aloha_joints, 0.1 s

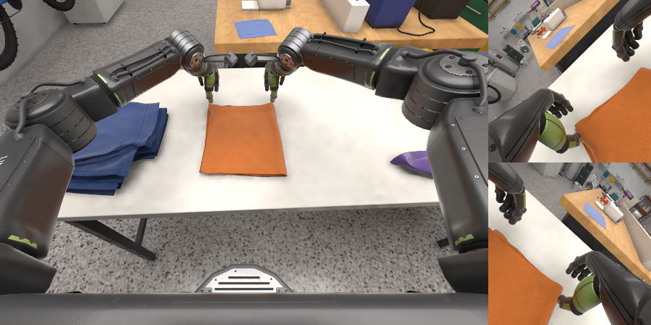R joints 93 18 -104 61 74 -50 45, 682 -90 70, 0 0 -100, 99 14 0, 43, tips 15 18 124, 21 76 126, 4 76 126, -13 77 121, -27 79 110. L joints 81 20 -81 62 58 -61 39, 680 104 69, 0 0 -100, -99 13 0, 44, tips 15 -17 124, 21 -76 125, 4 -77 125, -13 -77 121, -28 -79 110. Torso joints 347. Base. Head 0 55. Camera 97 0 505, 57 0 -82, 0 -100 0
[1.419, 0.355, -1.410, 1.087, 1.004, -1.070, 0.684, 0.46, 0.015, -0.017, 0.124, 0.021, -0.076, 0.125, 0.004, -0.077, 0.125, -0.013, -0.077, 0.121, -0.028, -0.079, 0.110, 1.624, 0.308, -1.824, 1.056, 1.284, -0.879, 0.785, 0.45, 0.015, 0.018, 0.124, 0.021, 0.076, 0.126, 0.004, 0.076, 0.126, -0.013, 0.077, 0.121, -0.027, 0.079, 0.110, 0.347, 0.000, 0.000, 0.000, -0.001, 0.961]

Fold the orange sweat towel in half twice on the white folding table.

[1.412, 0.353, -1.411, 1.084, 0.999, -1.064, 0.686, 0.46, 0.015, -0.017, 0.124, 0.021, -0.076, 0.125, 0.004, -0.077, 0.125, -0.013, -0.077, 0.121, -0.028, -0.079, 0.110, 1.617, 0.307, -1.826, 1.057, 1.276, -0.873, 0.791, 0.45, 0.015, 0.017, 0.124, 0.021, 0.075, 0.126, 0.004, 0.076, 0.125, -0.013, 0.076, 0.121, -0.027, 0.079, 0.110, 0.347, 0.000, 0.000, 0.000, -0.002, 0.961]
